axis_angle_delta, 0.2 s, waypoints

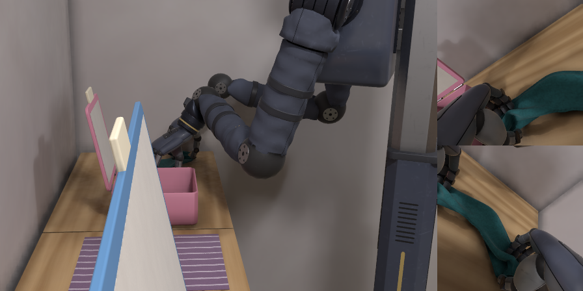R 511 -143 19, -1 0 -100, 92 38 0, 38, tips 15 20 124, 21 73 126, 4 73 125, -12 74 121, -28 76 109. L 475 57 20, 0 0 -100, -79 -61 0, 37, tips 15 -21 124, 21 -73 125, 4 -73 125, -12 -73 122, -28 -76 109. Base. Camera -138 1306 510, 34 -90 -28, -94 -35 1

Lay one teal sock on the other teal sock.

right position: 0.0 0.1 1.1; gripper: 3.8; thumb: 0.0 0.0 0.0; index: 0.1 0.0 0.0; middle: 0.0 0.1 0.0; ring: 0.0 0.0 0.0; little: 0.0 0.0 0.0
left position: 0.1 -0.1 1.1; gripper: 3.7; thumb: 0.0 0.0 0.0; index: 0.0 0.0 0.1; middle: 0.0 0.0 0.0; ring: 0.0 0.1 0.0; little: 0.0 0.0 0.0
base: 0.0 0.0 0.0
